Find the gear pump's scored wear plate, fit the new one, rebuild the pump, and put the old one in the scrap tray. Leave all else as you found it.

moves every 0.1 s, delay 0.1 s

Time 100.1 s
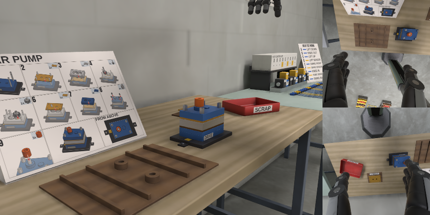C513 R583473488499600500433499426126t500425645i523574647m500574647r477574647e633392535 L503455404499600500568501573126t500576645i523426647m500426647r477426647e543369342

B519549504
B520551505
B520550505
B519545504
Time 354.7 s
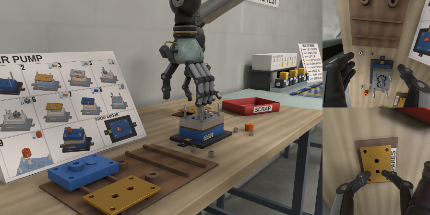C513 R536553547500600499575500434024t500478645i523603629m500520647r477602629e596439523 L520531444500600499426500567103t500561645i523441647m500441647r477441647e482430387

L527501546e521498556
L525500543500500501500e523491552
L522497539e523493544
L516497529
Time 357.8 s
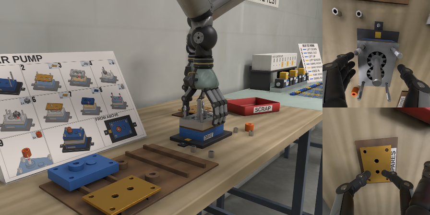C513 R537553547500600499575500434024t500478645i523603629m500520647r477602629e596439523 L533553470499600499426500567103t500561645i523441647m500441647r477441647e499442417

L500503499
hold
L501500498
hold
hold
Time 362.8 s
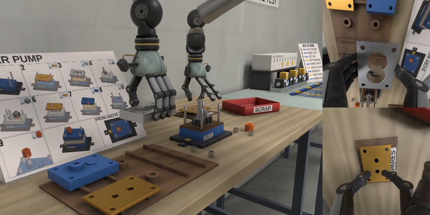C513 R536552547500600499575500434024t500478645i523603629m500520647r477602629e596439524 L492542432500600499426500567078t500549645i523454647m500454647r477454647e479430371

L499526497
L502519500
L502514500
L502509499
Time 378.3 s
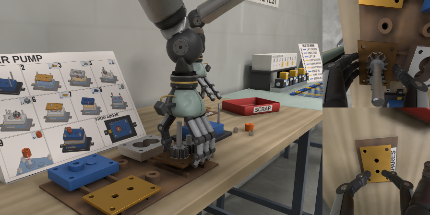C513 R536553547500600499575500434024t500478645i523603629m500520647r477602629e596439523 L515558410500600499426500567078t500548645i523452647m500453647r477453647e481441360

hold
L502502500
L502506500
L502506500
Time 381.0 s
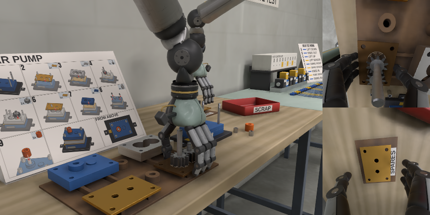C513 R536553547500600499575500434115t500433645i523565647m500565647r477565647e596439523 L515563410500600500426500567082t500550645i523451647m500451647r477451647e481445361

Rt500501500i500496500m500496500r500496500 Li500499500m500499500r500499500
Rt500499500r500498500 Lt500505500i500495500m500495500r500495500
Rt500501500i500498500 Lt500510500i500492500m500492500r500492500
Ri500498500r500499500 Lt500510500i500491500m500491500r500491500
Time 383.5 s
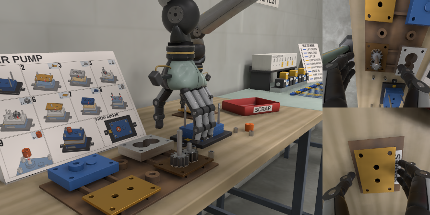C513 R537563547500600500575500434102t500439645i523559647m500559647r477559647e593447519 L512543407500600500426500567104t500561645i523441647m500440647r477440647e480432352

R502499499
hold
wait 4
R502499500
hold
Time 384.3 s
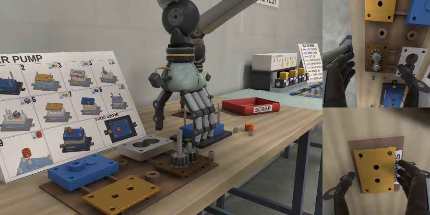C513 R537563547500600500575500433102t500439645i523559647m500559647r477559647e593447519 L512544407500600500426500567104t500561645i523441647m500440647r477440647e480433352

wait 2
Rt500503500i500497500m500498500r500497500
Rt500505500i500495500m500496500r500496500
Rr500496500
Ri500495500m500496500r500496500
Rt500502500i500495500m500496500r500496500
Rt500502500i500495500m500496500r500496500
Rt500503500i500495500m500496500r500496500
Rt500504500i500495500m500496500r500496500
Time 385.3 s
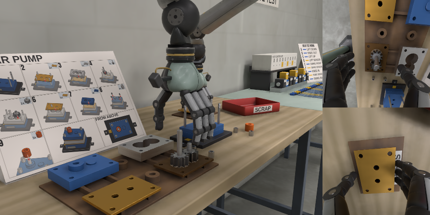C513 R537563547500600500575500434089t500445645i523550647m500551647r477551647e593447519 L512544407500600500426500567104t500561645i523441647m500440647r477440647e480433352

Rt500504500i500499500m500496500r500495500
Rt500504500i500501500m500496500
Rt500504500m500495500r500501500
Rt500504500i500501500m500501500r500501500
Ri500497500m500498500r500497500
Rt500516499i500490500m500491500r500490500
Rt500527497i500484500m500483499r500484499
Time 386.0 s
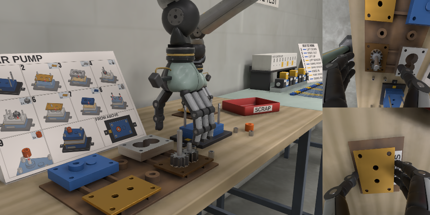C513 R537563547500600500575500434080t500450645i523548647m500548647r477548647e593447519 L512544407500600500426500567104t500561645i523441647m500440647r477440647e480433352

Rt500531495i500483499m500481499r500482499
Rt500532495i500483499m500480499r500481499
Ri500483499
hold
Rm500481498
hold
R501495499
R501488499
R501478499
R501468498
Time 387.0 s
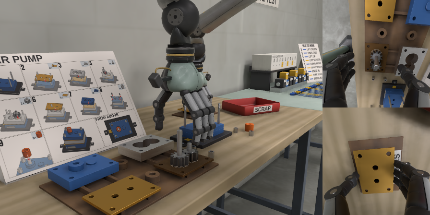C513 R537560547500600500575500433078t500451645i523547647m500547647r477547647e595443522 L512544407500600500426500567104t500561645i523441647m500440647r477440647e480433352

R502461492
R502458484
R503462475
R502469466
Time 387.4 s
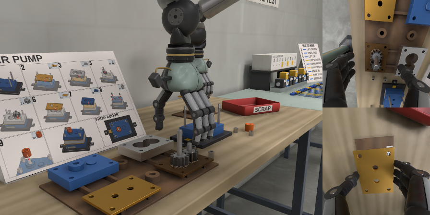C513 R537544542500600500575500433078t500451645i523547647m500547647r477547647e601431528 L512543407500600500426500567104t500561645i523441647m500440647r477440647e480433352

R500478458
R499488453
R498494450
R498498449
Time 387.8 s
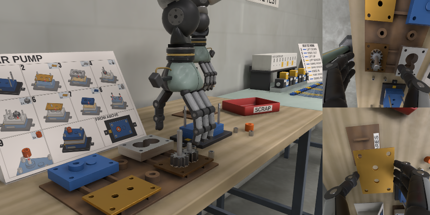C513 R537537526500600500575500433078t500451645i523547647m500547647r477547647e602428529 L512543407500600500426500567104t500561645i523441647m500440647r477440647e480433352

R497499448499500500500e485503491
R497499447e483502489
R498499446e480505487
R499499447e481506486
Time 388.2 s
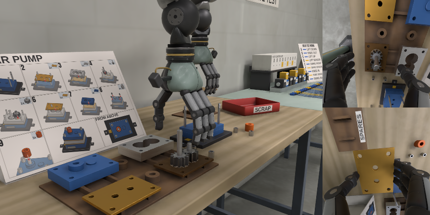C513 R535537501500600500575500433078t500451645i523547647m500547647r477547647e595430524 L512544407500600500426500567104t500561645i523441647m500440647r477440647e480433352

R499498449e479505484
R499496454
R500496460
R501498470
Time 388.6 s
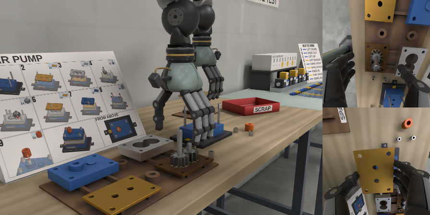C513 R534537481500600500575500433078t500451645i523547647m500547647r477547647e588431519 L512544407500600500426500567104t500561645i523441647m500440647r477440647e480433352

R501499477
R502499484
R502500490
R502501495
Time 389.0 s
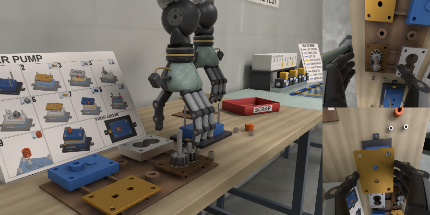C513 R533537470500600499575500433078t500451645i523547647m500547647r477547647e583433514 L512544407500600500426500567104t500561645i523441647m500440647r477440647e480433352

R502501498
R502501499
hold
R501499500
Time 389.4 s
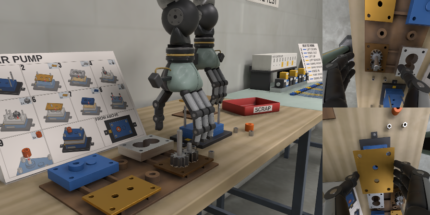C513 R534538469500600499575500433078t500451645i523547647m500547647r477547647e583434514 L512544407500600500426500567104t500561645i523441647m500440647r477440647e480433352

hold
hold
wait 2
R503502500
R504505499
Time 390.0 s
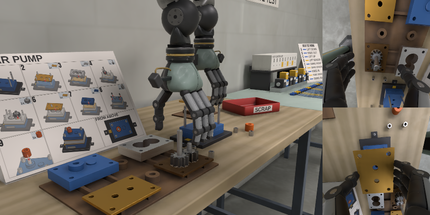C513 R534539469500600499575500433078t500451645i523547647m500547647r477547647e583435514 L512544407500600500426500567104t500561645i523441647m500440647r477440647e480433352

R503506499
R502504499
R502502500
R502501500
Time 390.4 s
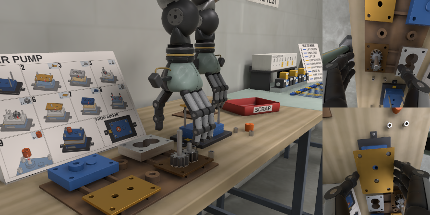C513 R534542469500600499575500433078t500451645i523547647m500546647r477547647e583436513 L512544407500600500426500567104t500561645i523441647m500440647r477440647e480433352

hold
hold
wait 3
R502504500
R502511501
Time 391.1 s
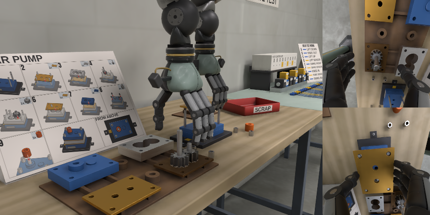C513 R534542469500600499575500433078t500451645i523547647m500547647r477547647e583437513 L512544407500600500426500567104t500561645i523441647m500440647r477440647e480433352

R502518501
R501521501
R501519501
R502516500
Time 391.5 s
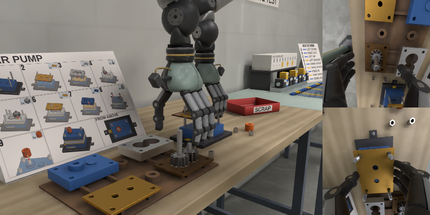C513 R534551469500600499575499433078t500451645i523546647m500547647r477547647e583443511 L512544407500600500426500567104t500561645i523441647m500440647r477440647e480433352

R502512500
R502508499
R501504500
R501502500
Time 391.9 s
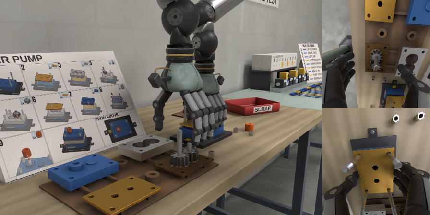C513 R534557469500600499575500433078t500451645i523547647m500547647r477547647e582446510 L512544407500600500426500567104t500561645i523441647m500440647r477440647e480433352

R501501500
hold
hold
R501500500
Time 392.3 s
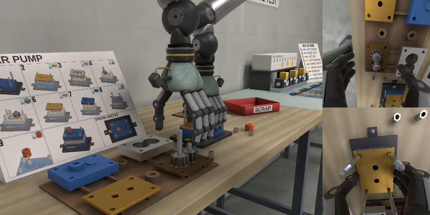C513 R534558469500600499575500433078t500451645i523547647m500547647r477547647e582446510 L512544407500600500426500567104t500561645i523441647m500440647r477440647e480433352

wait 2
Li500499500
Lt500502501i500493499m500498500r500493499
Lt500507501i500478495m500493500r500479495
Lt500510501i500472491m500489500r500472491
Lt500509500i500468485m500489499r500468485
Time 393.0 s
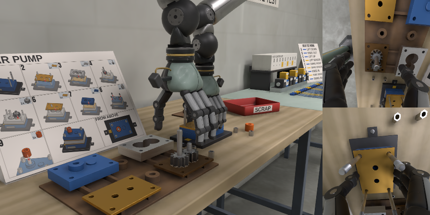C513 R534558469500600499575500433078t500451645i523547647m500547647r477547647e582446510 L512544407500600500426500567117t500568646i523421643m500433647r477422643e480433352

Lt500508499i500476486m500493499r500476486
hold
Li500495496
Li500498499m500499500
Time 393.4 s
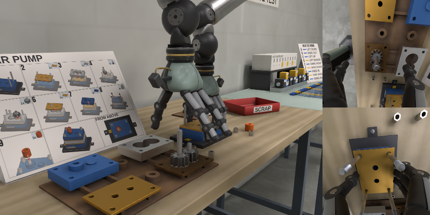C513 R534558469500600499575500433078t500451645i523547647m500546647r477547647e582446510 L512544407500600500426500567126t500576645i523398630m500426646r477398630e480433352

R501501500t500525497i500488499m500486499r500487499 Lt500498500m500503500
Rt500509500i500496500m500495500r500495500 Lt500494500m500506500
Rt500499500i500501500m500501500r500501500 Lt500492500m500509500
Lt500490500m500510500
Rt500499500 Lt500490500m500510500
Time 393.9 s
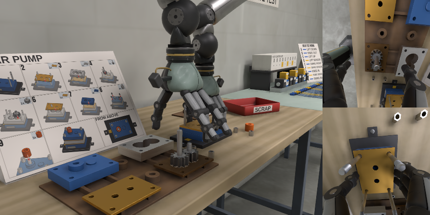C513 R534558469500600499575500433081t500449645i523548647m500548647r477548647e582446510 L512544407500600500426500567117t500569645i523399631m500434647r477398629e480433352

Ri500501500m500501500r500501500 Lt500491499m500510500
Rt500497500i500503500m500503500r500503500 Lt500493499m500511500
Rt500493500i500507500m500507500r500507500 Lt500494499m500511500
R502499500t500490500i500509500m500509500r500509500 Lt500494500m500511500
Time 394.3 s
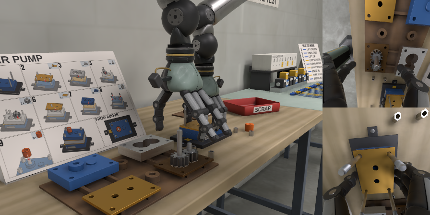C513 R534558469500600499575500433084t500448645i523550647m500550647r477550647e582447510 L512544407500600500426500567096t500559645i523399631m500446647r477398629e480433352

Ri500508500m500508500r500508500 Lt500493500m500511500
Lt500492500m500511500
Rt500498500 Lt500491500m500505500
Lt500491500m500504500
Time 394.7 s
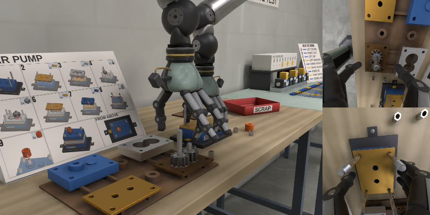C513 R534558469500600499575500433102t500440645i523559647m500559647r477559647e582447510 L512544407500600500426500567073t500551645i523399631m500460647r477398629e480433352

Lt500491500
Lt500491500
Lt500495500i500499499m500513498r500501501
Lt500500499i500498498m500501500r500499500
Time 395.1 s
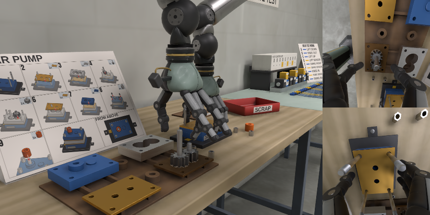C513 R534558469500600499575500433103t500439645i523559647m500559647r477559647e582447510 L512544407500600500426500567061t500541645i523399631m500463647r477398629e480433352

Lt500498500i500498498
R502498500 Lm500494501
R502492501 Li500497497
R502484501
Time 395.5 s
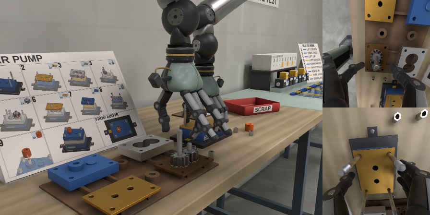C513 R534557469500600499575500433103t500439645i523559647m500559647r477559647e583446510 L512544407500600500426500567058t500540645i523400631m500464647r477397629e480433352

R502475499e498482504
R502467499e498477505
R502463500e500477506
R502464501e503480507
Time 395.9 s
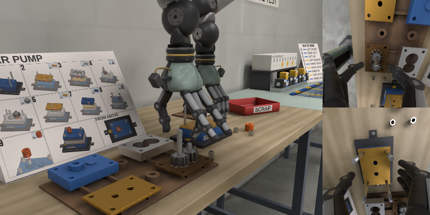C513 R534546469500600499575500433103t500439645i523559647m500559647r477559647e583437513 L512544407500600500426500567058t500539645i523399631m500463647r477397629e480433352

R502468502
R504476502
R508483507
R515490512
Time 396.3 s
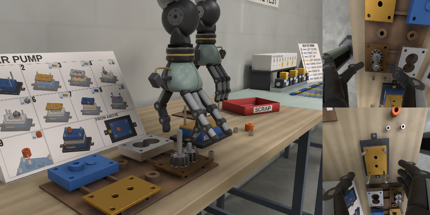C513 R535533470500600499575500433103t500439645i523559647m500559647r477559647e585430517 L512544407500600500426500567058t500539645i523399631m500463647r477397629e480433352

R522495516
R527499521
R533500527
R538498531
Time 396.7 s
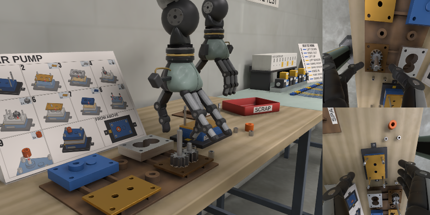C513 R545532478500600499575500434103t500439645i523559647m500559647r477559647e596429525 L512544407500600500426500567058t500539645i523399631m500463647r477397629e480433352

R540497533
R539498534e543491521
R539499532e544491518
R539499530e547496516 L501501499
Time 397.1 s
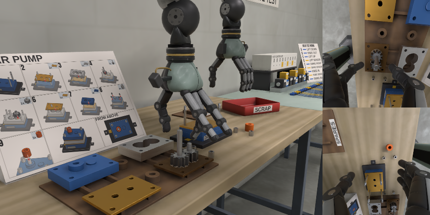C513 R562531493499600499575500433103t500439645i523559647m500559647r477559647e616426535 L512543407500600500426500567058t500539645i523399631m500463647r477397629e480433352

R535500527e542499511 L501507500
R530501524 L500514500499501501500
R522501519 L500520499
R516501514 L502524499500501500500
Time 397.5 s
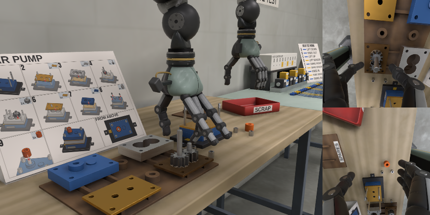C513 R576531504500600499575500433103t500439645i523559647m500559647r477559647e633426539 L512548407499600499427500568058t500539645i523399631m500463647r477397629e480436354

R510502509 L502521499
R506504505 L501516500
R503505501 L501510500
R501505500 L501506500
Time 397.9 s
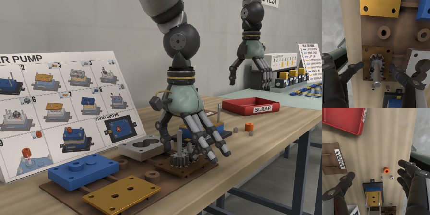C513 R580533508500600499575500433103t500439645i523559647m500559647r477559647e637426539 L512557407500600499427500568058t500539645i523399631m500463647r477397629e481441356

R500503500 L501503500
R500501500 L500502500
R501500500
hold
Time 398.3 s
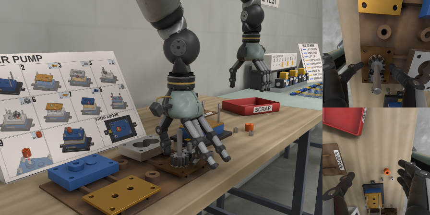C513 R579534508500600499575500433103t500439645i523559647m500559647r477559647e637427539 L512558408499600499427500568058t500539645i523399631m500463647r477397629e481441356

hold
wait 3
R500500499 L500500499
hold
hold
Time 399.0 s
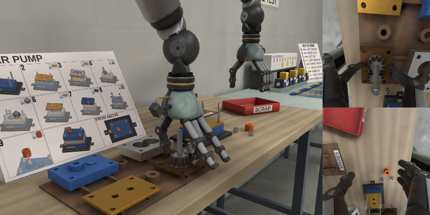C513 R579535508500600499575500433103t500439645i523559647m500559647r477559647e637427539 L512558408499600499427500568058t500539645i523399631m500463647r477397629e481441356

hold
L500499498
Le499497501
L499499499
hold
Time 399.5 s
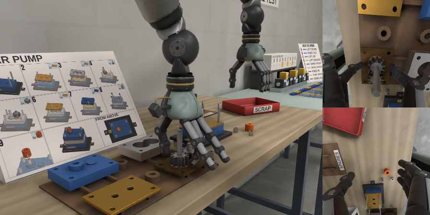C513 R579535508500600499575500433103t500439645i523559647m500559647r477559647e637427539 L512558407500600499427500568058t500539645i523399631m500463647r477397629e481441356

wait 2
Lt500497500i500498498m500504500
Lt500495500m500505500
Lt500495500m500505500
Lt500495500m500505500
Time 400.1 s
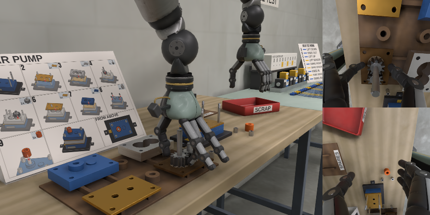C513 R579535508500600499575500433103t500439645i523559647m500559647r477559647e637427539 L512558407499600499427500568051t500536645i523400632m500467647r477397629e481441356

Lt500495500m500505500
Lt500495500m500505500
Lt500495500m500505500
Lt500495500m500505500
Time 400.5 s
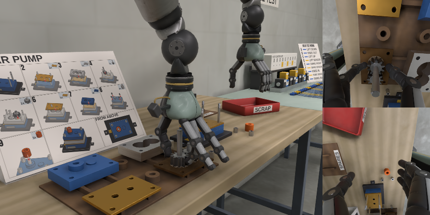C513 R579535508500600499575500433103t500439645i523559647m500559647r477559647e637427539 L512558407499600499427500568041t500530645i523400632m500472647r477397629e481441356

Lt500495500m500501500
Lt500494500
Lt500494498i500498498m500510497r500501501
Lt500487496i500501500m500524492r500504504
Lt500479492i500503503m500535485r500506505
